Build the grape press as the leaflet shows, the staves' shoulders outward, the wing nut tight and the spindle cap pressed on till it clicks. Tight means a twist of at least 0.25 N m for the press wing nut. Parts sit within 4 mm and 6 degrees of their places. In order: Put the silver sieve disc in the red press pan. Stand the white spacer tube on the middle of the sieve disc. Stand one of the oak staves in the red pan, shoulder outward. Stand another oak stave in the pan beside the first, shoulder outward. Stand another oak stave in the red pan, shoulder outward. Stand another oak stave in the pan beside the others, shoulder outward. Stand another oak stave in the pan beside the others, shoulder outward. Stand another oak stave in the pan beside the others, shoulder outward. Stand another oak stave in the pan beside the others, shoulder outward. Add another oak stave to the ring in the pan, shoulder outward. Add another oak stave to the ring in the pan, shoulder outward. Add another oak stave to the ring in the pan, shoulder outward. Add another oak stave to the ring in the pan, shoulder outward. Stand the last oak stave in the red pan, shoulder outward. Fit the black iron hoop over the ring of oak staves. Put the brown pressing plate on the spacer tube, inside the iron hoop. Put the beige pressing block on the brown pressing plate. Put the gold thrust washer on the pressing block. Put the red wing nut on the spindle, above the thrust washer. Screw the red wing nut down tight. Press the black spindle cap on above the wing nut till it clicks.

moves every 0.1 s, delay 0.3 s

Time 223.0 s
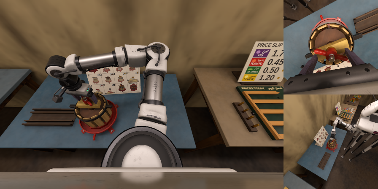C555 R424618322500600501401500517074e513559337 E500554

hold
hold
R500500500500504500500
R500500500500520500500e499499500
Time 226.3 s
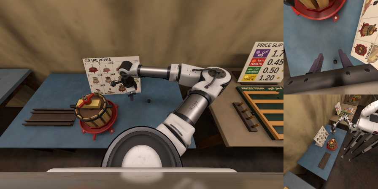C555 R486643347500600500460500592050e568570307 E500554

R547534516
R532530511501498499500
R515519505
R505507502
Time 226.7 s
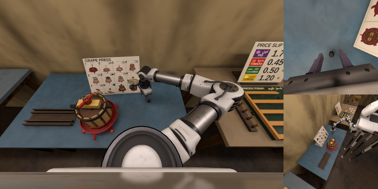C555 R509658356499600499450500587050e575577298 E500554

hold
R500499500
hold
R499508501
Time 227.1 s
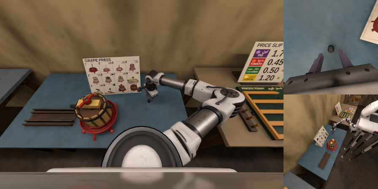C555 R515664358500600500450500586050e576578297 E500554

R498522502
R498530503e496520504
R499528502
R500519501
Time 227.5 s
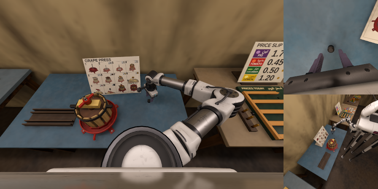C555 R514668358500600500450500586050e575580298 E500554

hold
hold
hold
R500500500500500500460
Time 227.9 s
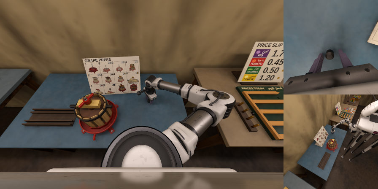C555 R514676359500600500450500586050e574586299 E500554

R500500500500500500460
R500500500500500500460
hold
R500500500500500500460
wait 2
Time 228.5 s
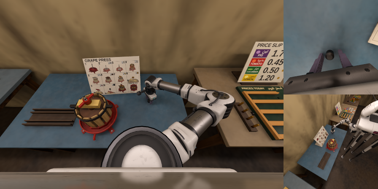C555 R514676359500600500450500586033e574586299 E500554

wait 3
R497484499
R493467496
R481454487
R469452477
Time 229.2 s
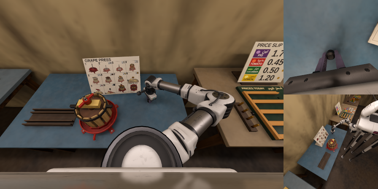C555 R514676359500600500450500586025e574585299 E500554

R458454470
R453458466e493484511
R450461463e487486517
R450462464
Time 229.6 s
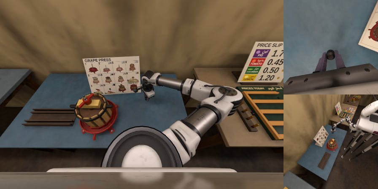C555 R505658352500600501450500586025e574574300 E500554

R451462467
R452462471
R450463475
R446464479
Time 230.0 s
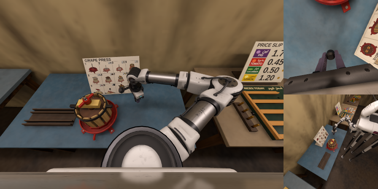C555 R485642338501600501450500586025e567568308 E500554

R442463483
R441461486
R441461488
R441463490
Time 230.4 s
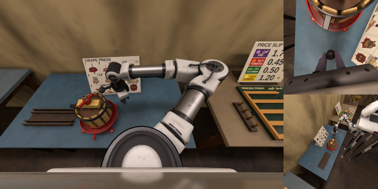C555 R465627328501600500450500586025e551560321 E500554

R442465493
R445467495
R454478496
R466490495500500501500
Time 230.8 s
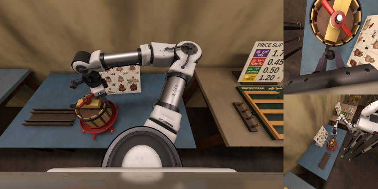C555 R444613324501600500450500586025e534553329 E500554

R482498497
hold
hold
hold
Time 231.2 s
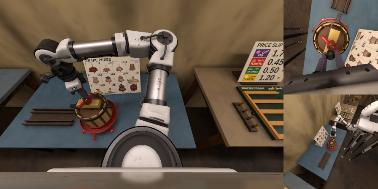C555 R424604322500600500450500587025e513547334 E500554

hold
R500505501500500498500
R499509501501500497500
R498512501
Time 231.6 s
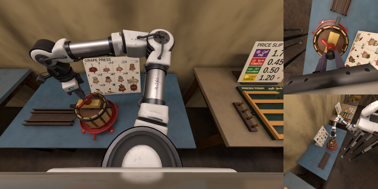C555 R424604322500600500450500586025e514547334 E500554

R498512500501500499500
R499512500
R499511500
R498512500
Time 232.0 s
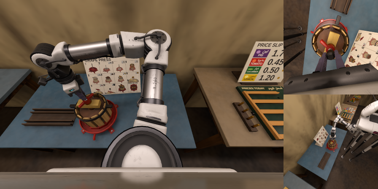C555 R423608322503600501450501586025e511548334 E500554

R498511500
R498509500
hold
hold
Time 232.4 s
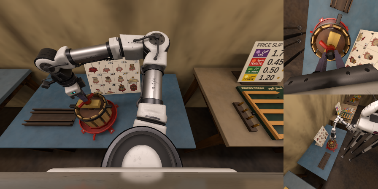C555 R423611322503600501450501587025e510549335 E500554

R498506500
R498504500500500500515
R498503500
hold
R498502500
R499501500500500500503
